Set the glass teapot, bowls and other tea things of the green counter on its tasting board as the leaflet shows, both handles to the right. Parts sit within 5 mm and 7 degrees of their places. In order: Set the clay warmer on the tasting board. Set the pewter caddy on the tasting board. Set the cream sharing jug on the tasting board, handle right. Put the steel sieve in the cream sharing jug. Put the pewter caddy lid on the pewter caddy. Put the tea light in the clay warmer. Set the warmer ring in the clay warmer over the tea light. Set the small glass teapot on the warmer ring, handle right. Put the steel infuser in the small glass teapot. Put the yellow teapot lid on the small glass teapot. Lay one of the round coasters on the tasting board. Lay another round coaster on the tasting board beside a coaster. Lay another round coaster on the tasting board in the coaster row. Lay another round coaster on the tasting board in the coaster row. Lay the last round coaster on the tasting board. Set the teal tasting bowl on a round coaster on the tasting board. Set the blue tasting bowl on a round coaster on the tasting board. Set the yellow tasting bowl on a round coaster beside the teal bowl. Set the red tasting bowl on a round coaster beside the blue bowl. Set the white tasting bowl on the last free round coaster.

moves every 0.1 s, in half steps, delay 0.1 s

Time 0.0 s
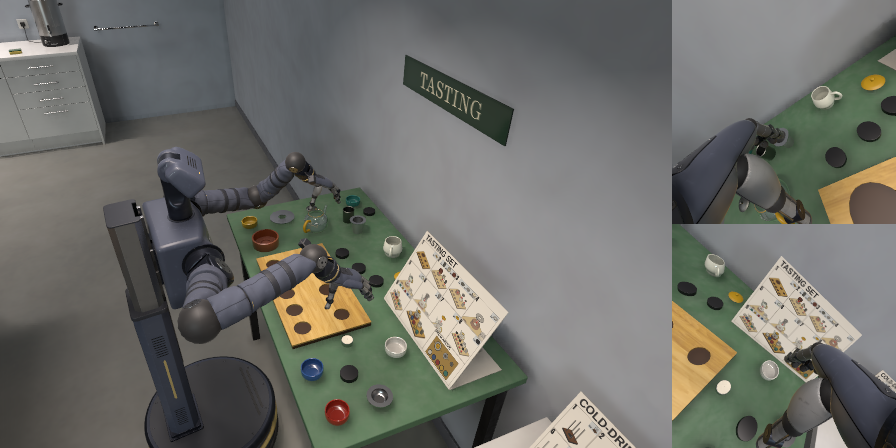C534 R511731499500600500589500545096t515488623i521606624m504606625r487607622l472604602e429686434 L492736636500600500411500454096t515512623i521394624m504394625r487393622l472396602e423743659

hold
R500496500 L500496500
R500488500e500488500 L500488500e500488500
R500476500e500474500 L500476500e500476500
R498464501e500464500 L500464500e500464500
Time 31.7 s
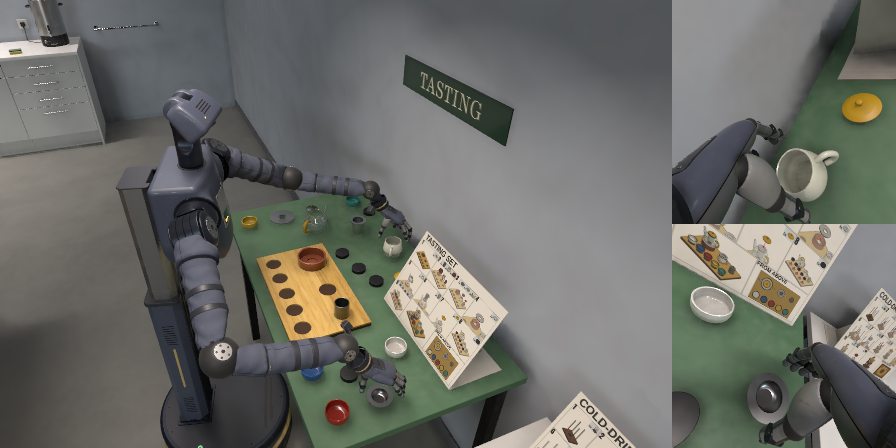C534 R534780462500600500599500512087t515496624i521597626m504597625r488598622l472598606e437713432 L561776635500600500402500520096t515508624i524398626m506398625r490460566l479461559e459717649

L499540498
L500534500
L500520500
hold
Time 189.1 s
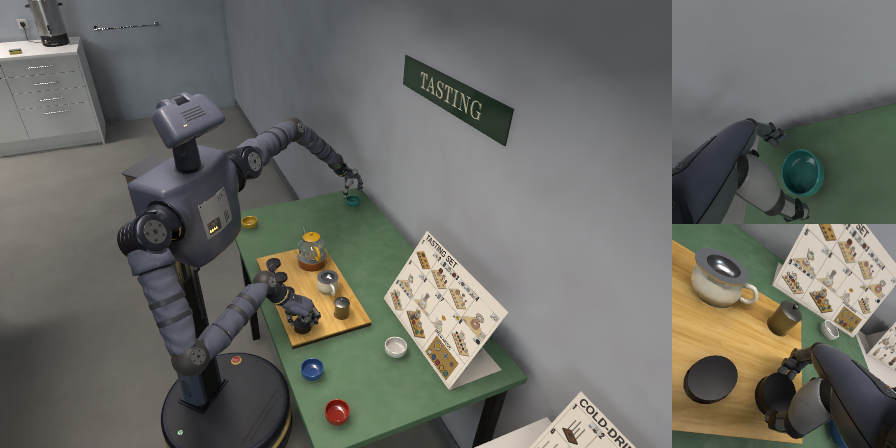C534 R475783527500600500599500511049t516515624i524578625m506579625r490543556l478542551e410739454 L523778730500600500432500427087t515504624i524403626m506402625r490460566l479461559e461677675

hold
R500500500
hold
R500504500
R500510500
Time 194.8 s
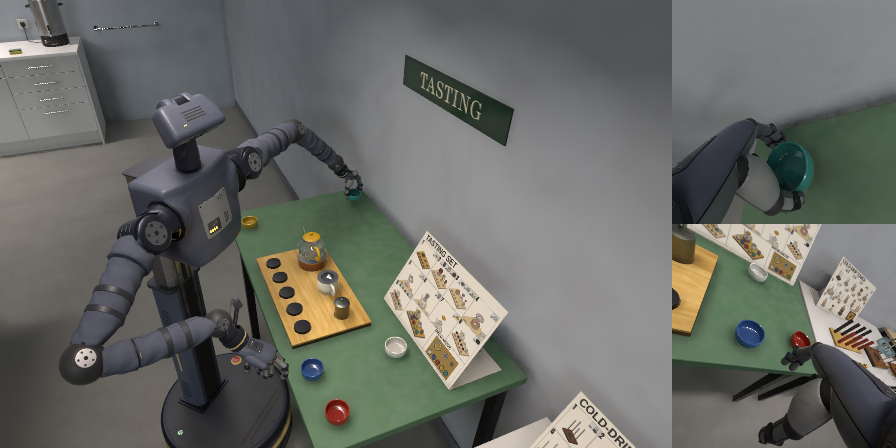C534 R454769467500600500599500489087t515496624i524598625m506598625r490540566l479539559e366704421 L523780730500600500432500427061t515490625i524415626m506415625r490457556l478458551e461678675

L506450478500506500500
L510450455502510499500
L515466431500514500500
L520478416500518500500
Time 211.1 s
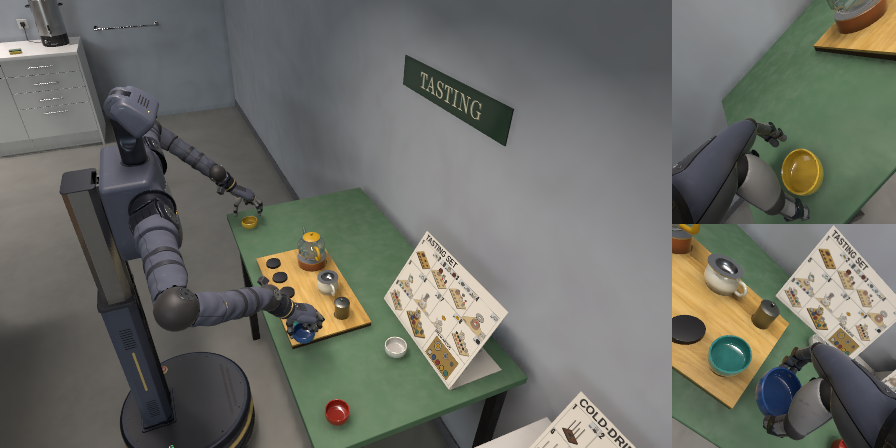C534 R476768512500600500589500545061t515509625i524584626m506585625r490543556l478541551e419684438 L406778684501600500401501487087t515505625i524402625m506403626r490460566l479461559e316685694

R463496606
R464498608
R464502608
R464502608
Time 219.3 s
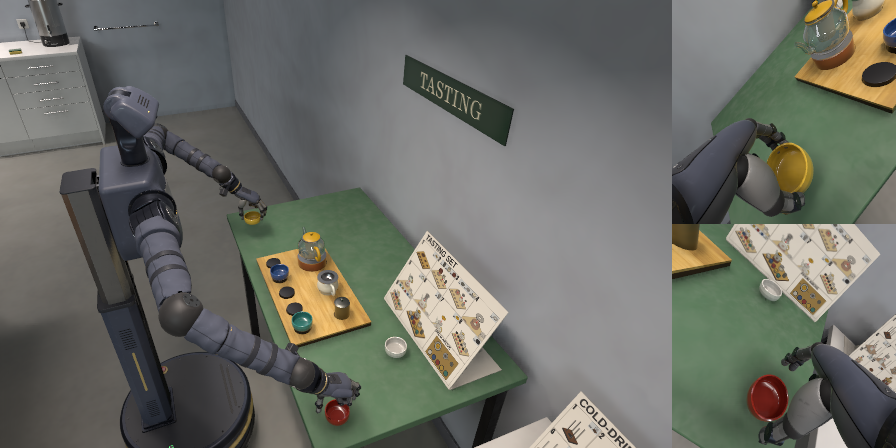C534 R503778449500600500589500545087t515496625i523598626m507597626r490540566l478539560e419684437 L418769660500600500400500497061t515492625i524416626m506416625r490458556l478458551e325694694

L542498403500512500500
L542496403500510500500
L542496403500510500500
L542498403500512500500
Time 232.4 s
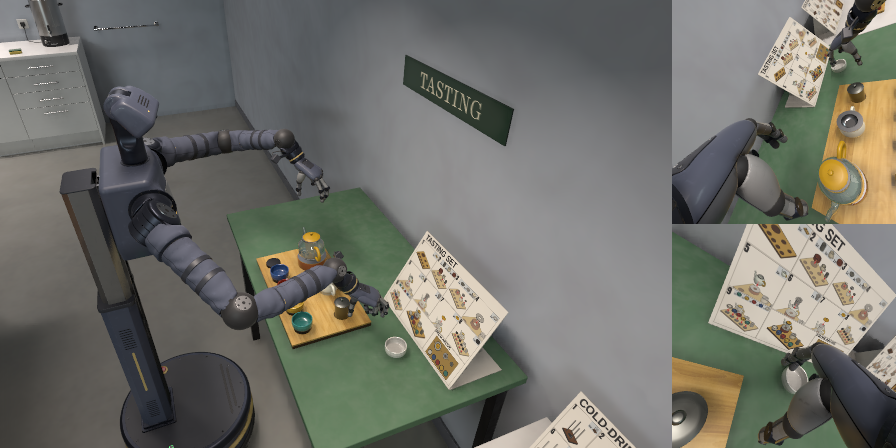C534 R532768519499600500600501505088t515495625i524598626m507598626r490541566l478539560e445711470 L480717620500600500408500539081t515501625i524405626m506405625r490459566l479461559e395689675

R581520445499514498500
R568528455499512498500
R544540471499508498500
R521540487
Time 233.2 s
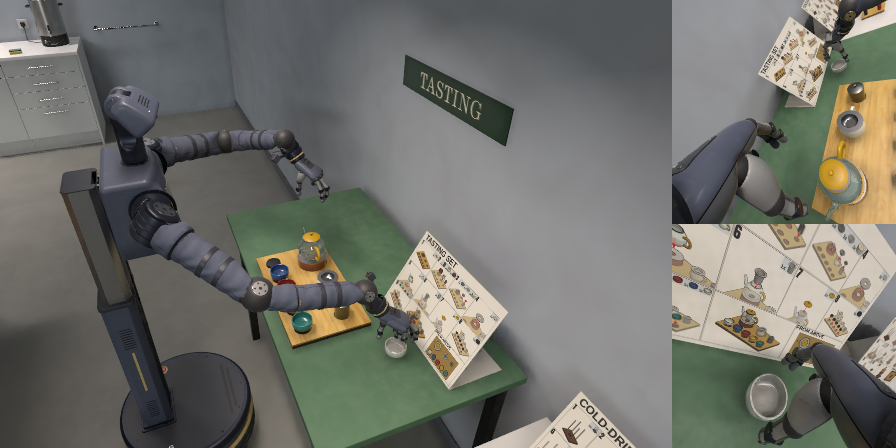C534 R550778507500600500600500495088t515495625i524598626m507598626r490541566l478539560e451712484 L480717620500600500408500539081t515501625i524405626m506405625r490459566l479461559e395689675

R500506500
R502518499
R503530501
R503536501
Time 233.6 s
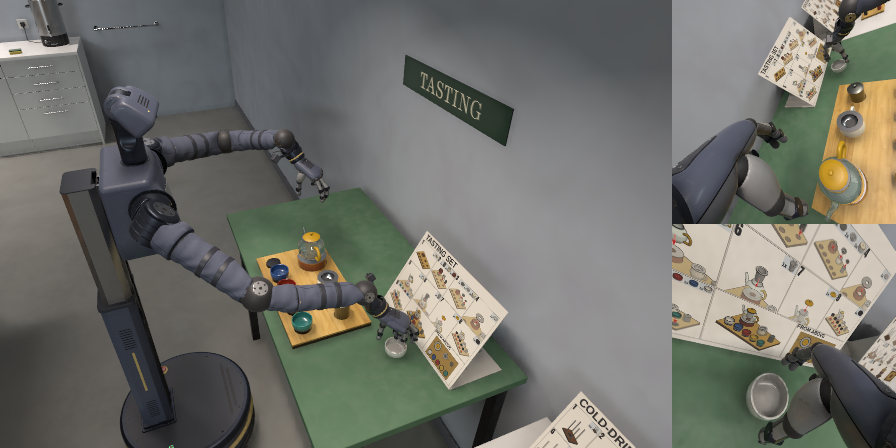C534 R550781507500600500600500495088t515495625i524598626m507598626r490541566l478539560e451713486 L480717620500600500408500539081t515501625i524405626m506405625r490459566l479461559e396689675

R500534500
R500530500
R500522500
R500510500
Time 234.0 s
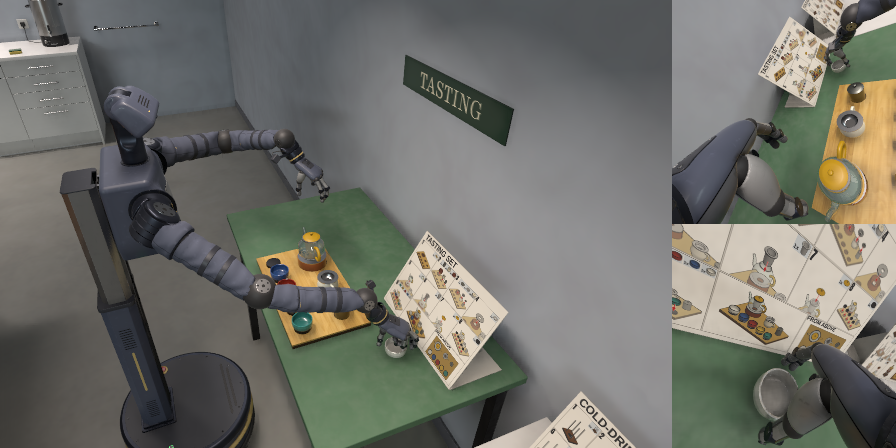C534 R550788507499600500600501495088t515495625i524598626m507598626r490541566l478539560e452715491 L480717620500600500408500539081t515501625i524405626m506405625r490459566l479461559e396689675

hold
hold
Rt500506500i500495500m500494500
Rt500511500i500490500m500489500
Rt499511499i500491499m500489499
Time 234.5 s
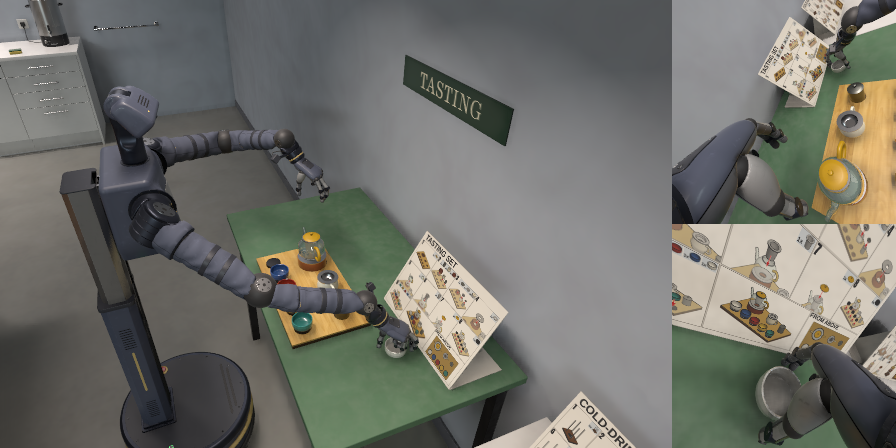C534 R550788507500600500600500495081t516499625i524594626m507595626r490541566l478539560e452715491 L480717620500600500408500539081t515501625i524405626m506405625r490459566l479461559e396689675

R498500501t499510499i500491499m500489499
Rt500504500i500491500m500495500
Rt500499500i500495500m500501500
R500494500t500506500i500499500m500499500l501500499
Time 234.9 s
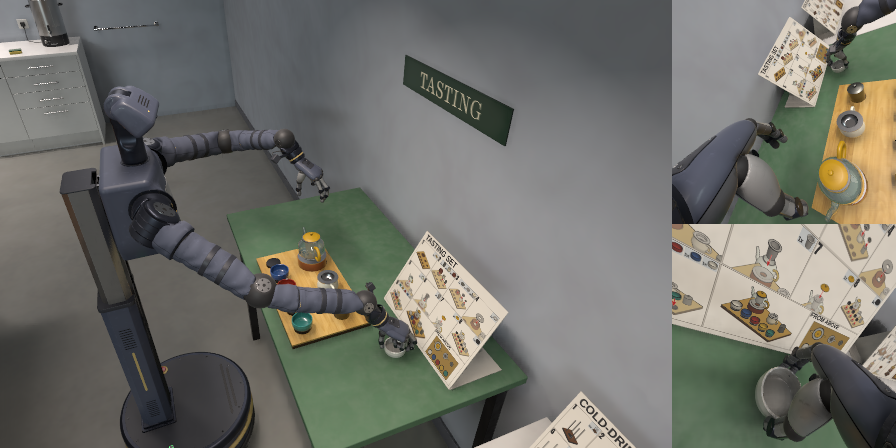C534 R550789507500600500600500495064t515506624i524584625m507585625r490541566l478539560e452715491 L480717620500600500408500539081t515501625i524405626m506405625r490459566l479461559e396689675

R500480500t501513500i499498500m500496500r500500498l501501498
R500466500t501519499i499495500m499492499r500500497l501500497
R500456500t501516499i499493500r500500497e501484470
R500460500i499491500m500491499r500500497l500500497
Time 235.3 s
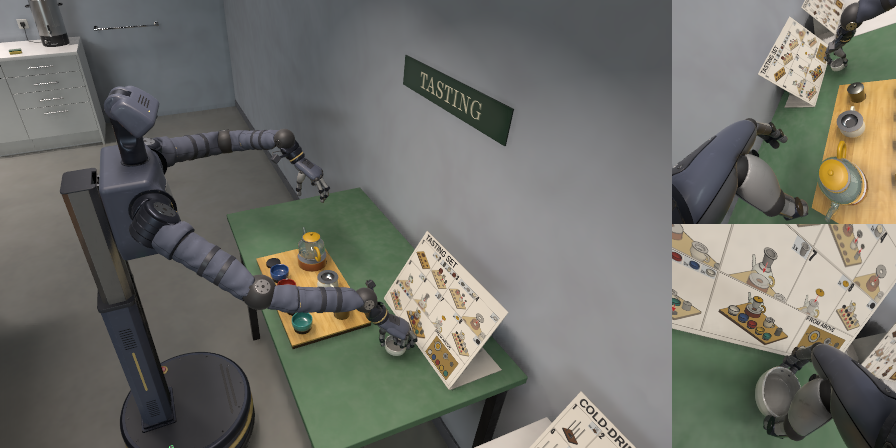C534 R550784507500600500600500495062t515509624i524585625m506586625r490541564l479539557e451713486 L480717620500600500408500539081t515501625i524405626m506405625r490459566l479461559e396689675

Rr500500497
Rr500500497l501501498
R500500500t500515499r500500497l501501498
hold
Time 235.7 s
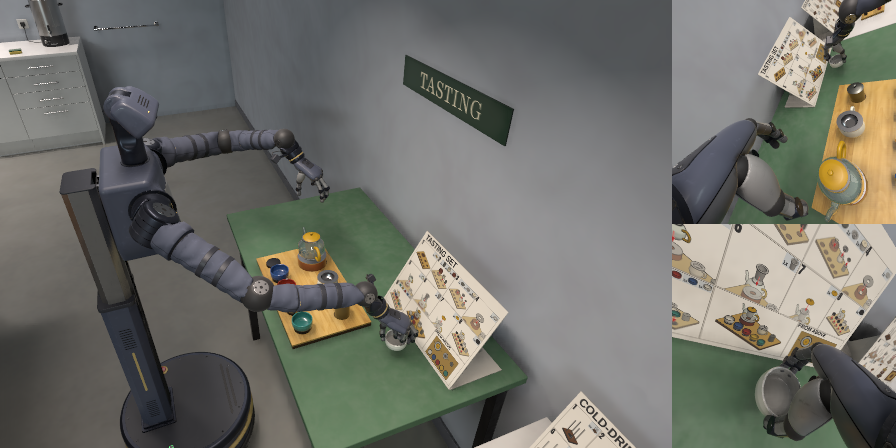C534 R550780507500600500600500495062t515509624i523585626m506585625r490541560l479540554e451712485 L480717620500600500408500539081t515501625i524405626m506405625r490459566l479461559e396689675

R497488503m500492499r500501497l500500498
R490466508500498500500
R478448520500494500500l500501498
R455448542500488500500
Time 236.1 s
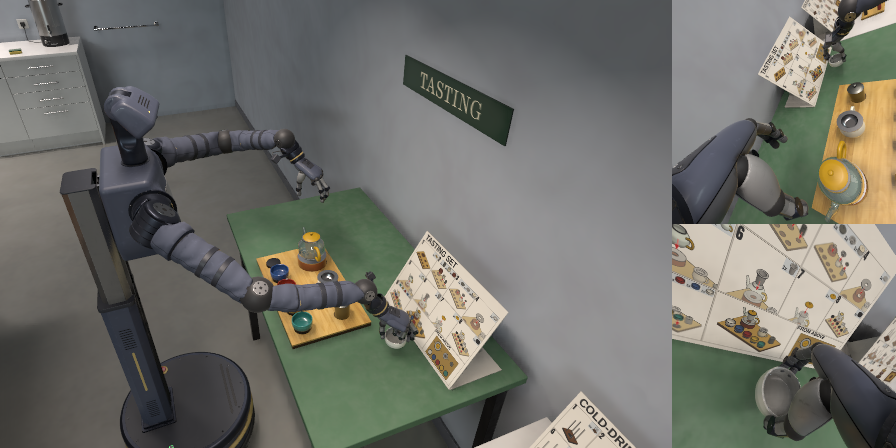C534 R549775508500600500600500496062t515509624i523585626m506585625r490541557l479540552e450711480 L481717620500600500408500539081t515501625i524405626m506405625r490459566l479461559e396689675

R434458561500482500500r499501499l500501499
R425466570500480500500
R422470573501478502500e484492466
R421472576501478502500
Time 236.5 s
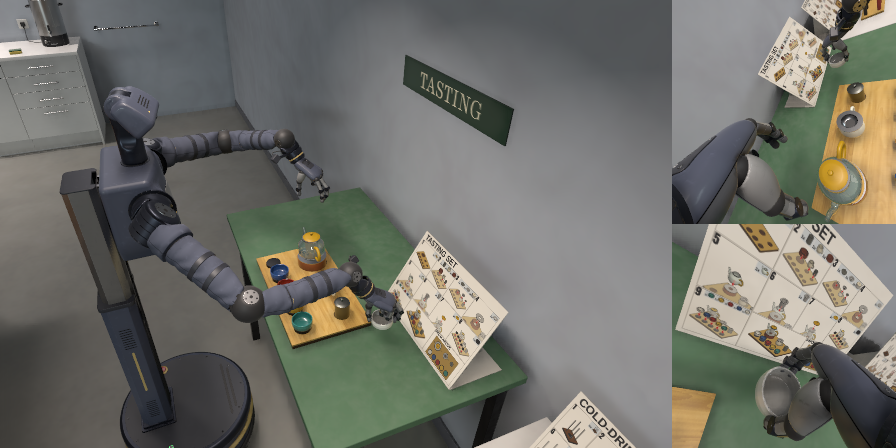C534 R535766521501600499600499509061t515509624i523585626m506585625r490542556l478541551e445710471 L480717620500600500408500539081t515501625i524405626m506405625r490459566l479461559e396689675

R423472575501478502500
R423474575501478502500
R420478574501478502500
R419488576501478502500
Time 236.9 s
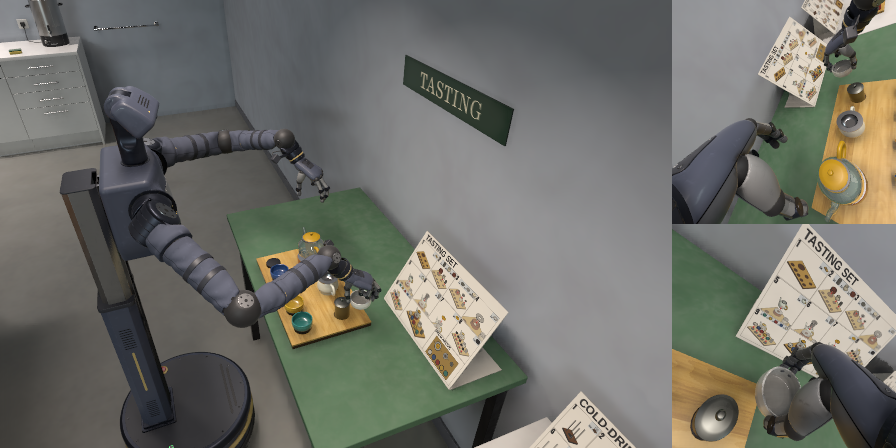C534 R519760537501600500597500525061t515509624i523585626m506585625r490542556l478541551e444711468 L480717620500600500408500539081t515501625i524405626m506405625r490459566l479461559e396689675

R419494576501478502500
R420496578501476502500e504510516
R421496576501476502500e506510519
R421496576500478500500e507516527
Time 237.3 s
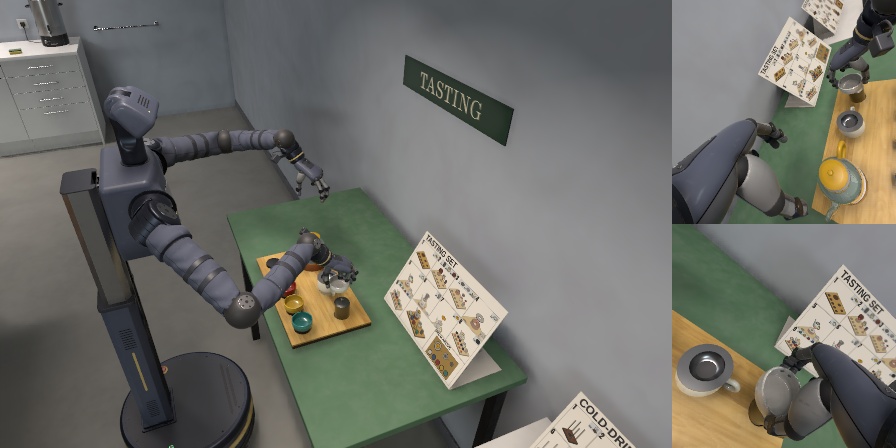C534 R501759554500600500591500541061t515509624i523585626m506585625r490542556l478541551e444713471 L480717620500600500408500539081t515501625i524405626m506405625r490459566l479461559e396689675

R419498576500478500500e507520532
R419498576500478500500e509520537
R421496576501478502500
R421496576501478502500
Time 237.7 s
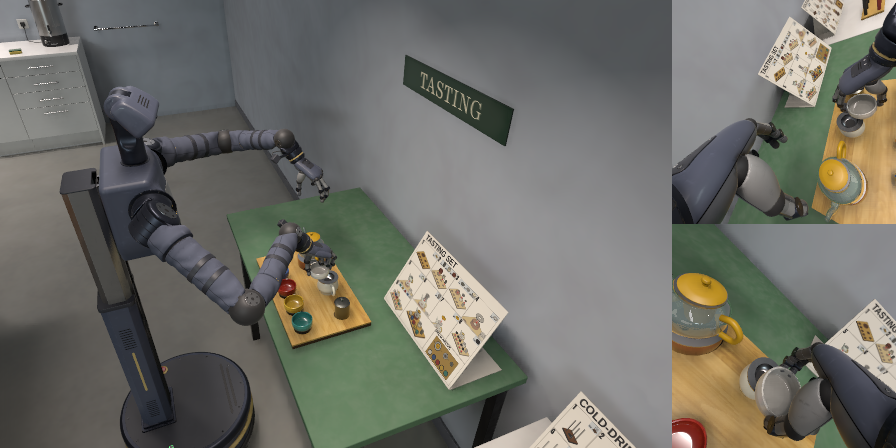C534 R484759570500600500583500555061t515509624i523585626m506585625r490542556l478541551e446718479 L480717620500600500408500539081t515501625i524405626m506405625r490459566l479461559e396689675

R421496576500478500500
R419496576500478500500
R419496576500478500500
R421498576501478502500
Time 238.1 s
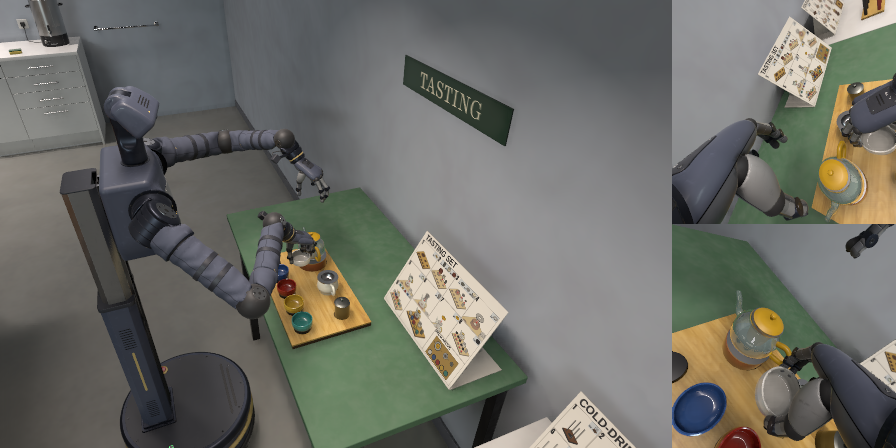C534 R467758587500600500573500568061t515509624i524585626m506585625r490542556l478541551e447723492 L480717620500600500408500539081t515501625i524405626m506405625r490459566l479461559e396689675

R423504575501478502500e501516566
R422520573500478500500e497518566
R428540566500480500500
R440564555500484500500
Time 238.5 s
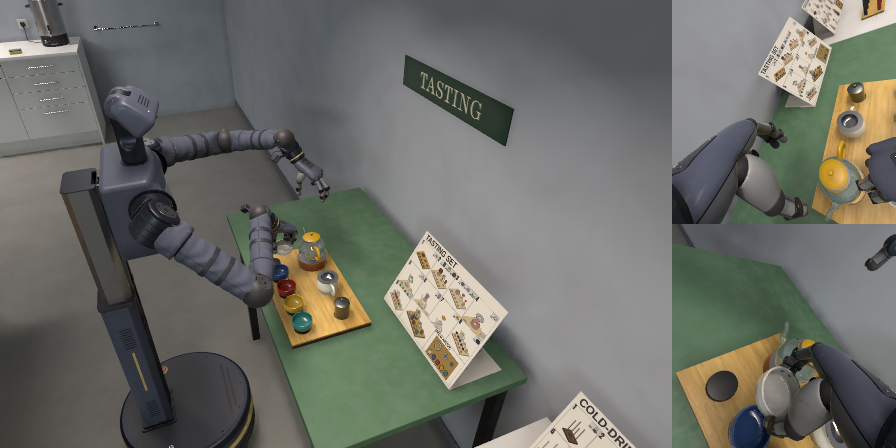C534 R450761603500600500561500579061t515509624i524585626m506585625r490542556l478541551e446728506 L480717620500600500408500539081t515501625i524405626m506405625r490459566l479461559e396689675

R456576540502488499500
R476576521502492499500
R492562506t499515499r500501499
R500540500
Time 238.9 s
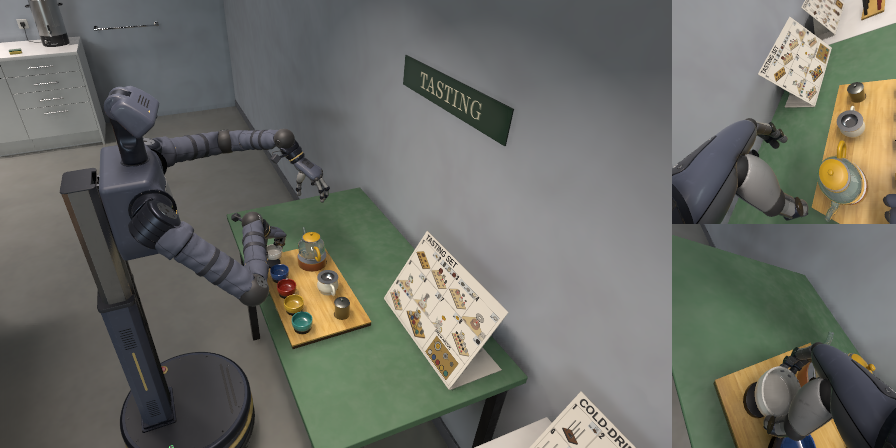C534 R442776610500600500554500584061t515509624i524585626m506585626r490542556l478541551e440734510 L480717620500600500408500539081t515501625i524405626m506405625r490459566l479461559e396689675

R500522500
R500508500
hold
hold
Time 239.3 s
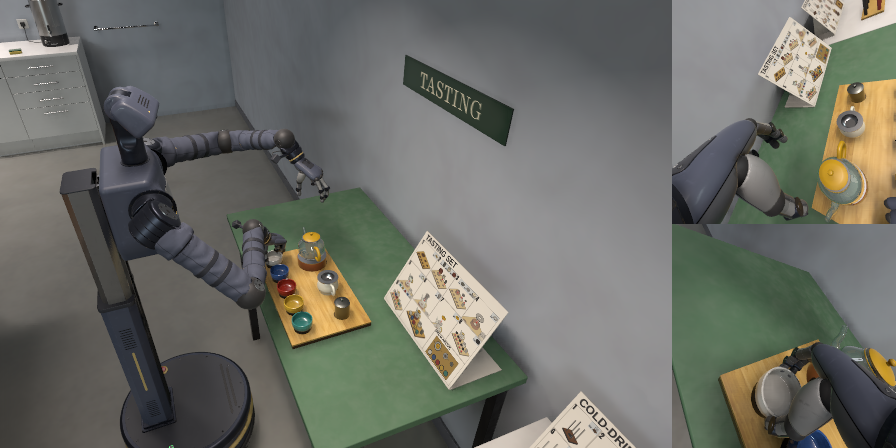C534 R442780611500600500554500584061t513509624i524584626m506585625r490543556l478541551e439735509 L480717620500600500408500539081t515501625i524405626m506405625r490459566l479461559e396689675

hold
hold
Rt502515499
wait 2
R500500500t501509500i500495500m500495500
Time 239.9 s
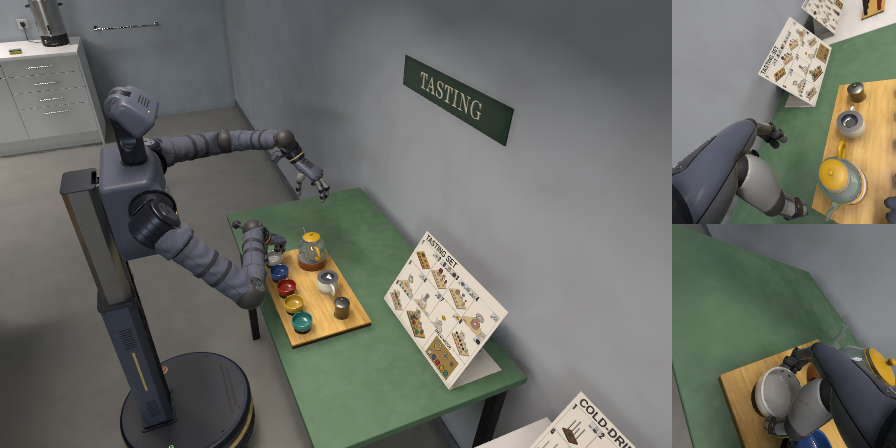C534 R442780610500600500554500584061t514509624i524585626m506585625r490543556l478541551e439735509 L480717620500600500408500539081t515501625i524405626m506405625r490459566l479461559e396689675

R500498500t500502500i500499500m500499500
R500496500t499499500i500501500m500501500
R500492500t500498500i500503500m500503500
R500474500t500497500i500504500m500504500e512488504
R499454498t500494500i500506500m500506500r500499501l500499501
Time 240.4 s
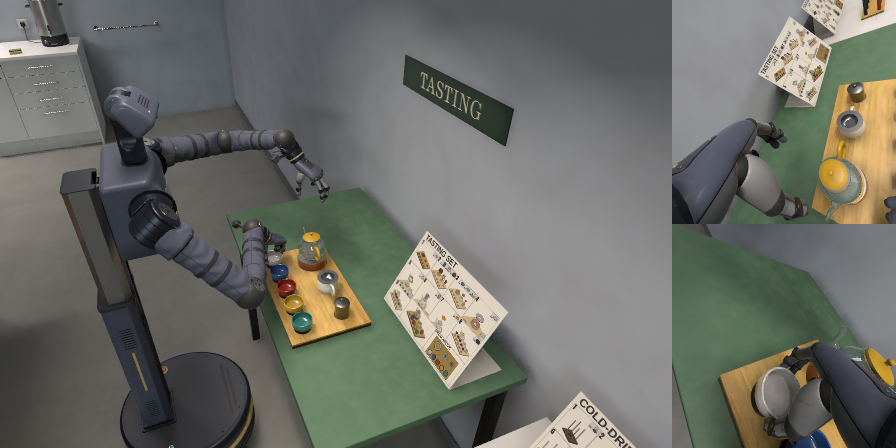C534 R442779610500600500554500584066t514506624i524587626m506587626r490543556l478541551e440734509 L480717620500600500408500539081t515501625i524405626m506405625r490459566l479461559e396689675

R499436487500506500500t501492500i500507500m500507500r500499502l501498503
R499426470500510500500t501494500r500500505l500498505
R500430446500518500500r500499504
R499440425498524501500r500499507
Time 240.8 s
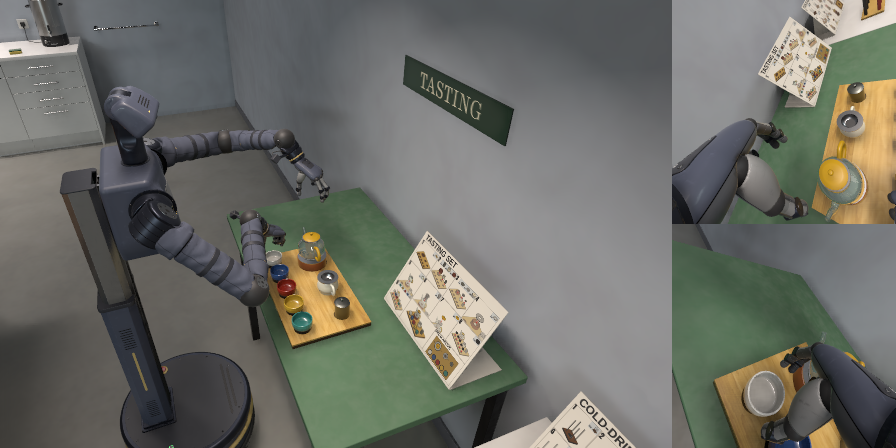C534 R442765606500600500559499581081t514499624i524594626m506595626r490542559l478539555e443731506 L480717620500600500408500539081t515501625i524405626m506405625r490459566l479461559e396689675

R500448416498528501500l501500502e505488448
R500448416500528500500r500499504e505484448
R500448416498528501500l501500502
R500452420498526501500l500500502
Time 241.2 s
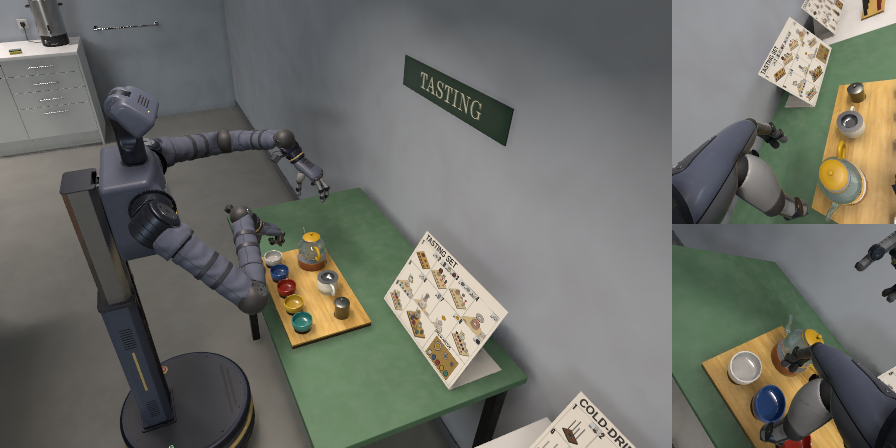C534 R442752586500600501576500565082t515498624i524594626m506595626r490540566l479539558e444728495 L480717620500600500408500539081t515501625i524405626m506405625r490459566l479461559e396689675

R499462435498522501500
R498472453498516501500t500501500
R499486477498508501500
R501496493
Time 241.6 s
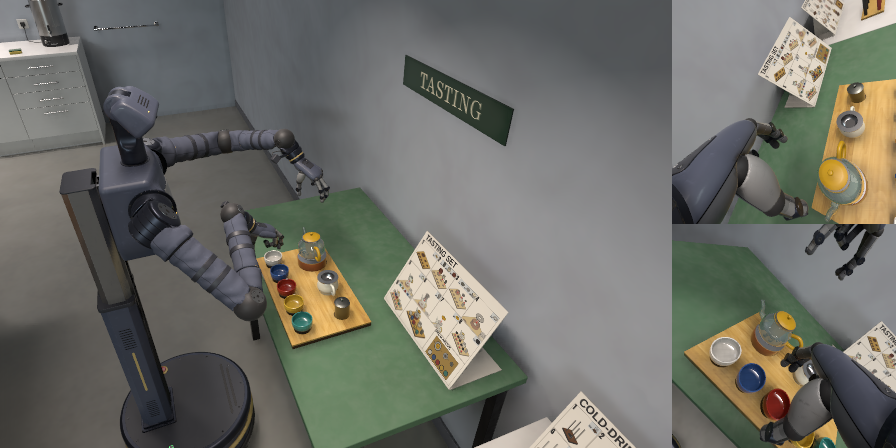C534 R442746576500600500583500556081t515499624i524594626m506595626r490540566l478539559e443727489 L480717620500600500408500539081t515501625i524405626m506405625r490459566l479461559e396689675

hold
hold
hold
hold
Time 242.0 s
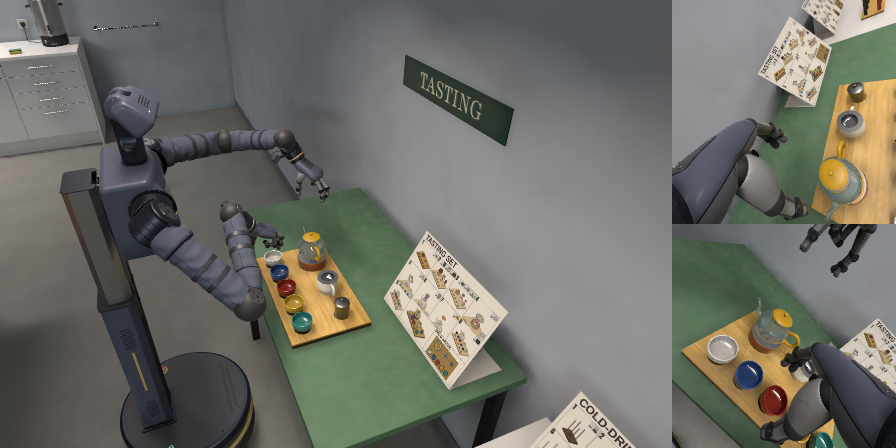C534 R442745575500600500583500556081t515499624i524594626m506595626r490540566l478539559e443726489 L480717620500600500408500539081t515501625i524405626m506405625r490459566l479461559e396689675

hold
hold
hold
hold
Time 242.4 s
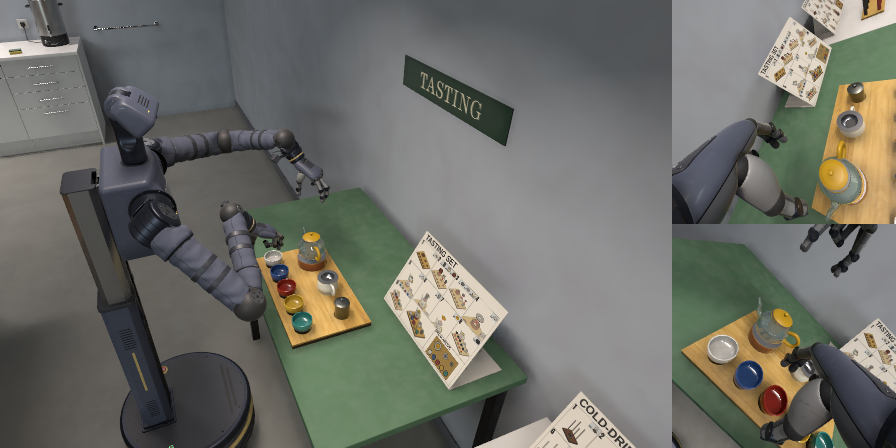C534 R442746575500600500583500556081t515499624i524594626m506595626r490540566l478539559e443726489 L480717620500600500408500539081t515501625i524405626m506405625r490459566l479461559e396689675

hold
hold
hold
hold
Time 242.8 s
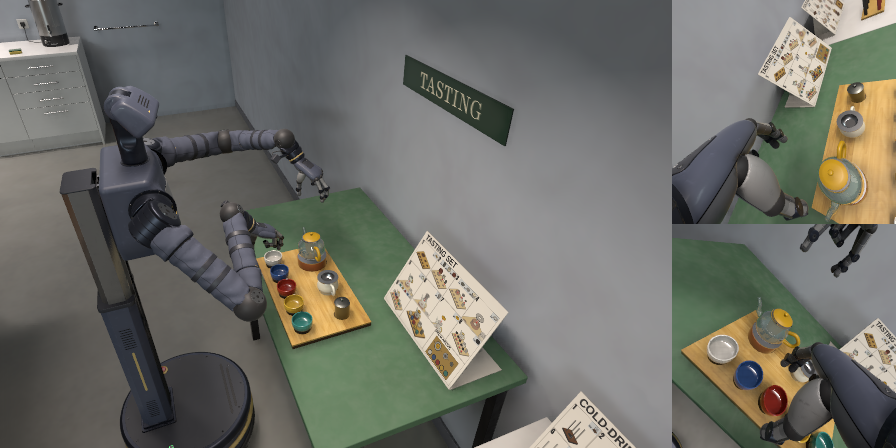C534 R442745575500600500583500556081t515499624i524594626m506595626r490540566l478539559e443726489 L480717620500600500408500539081t515501625i524405626m506405625r490459566l479461559e396689675

done
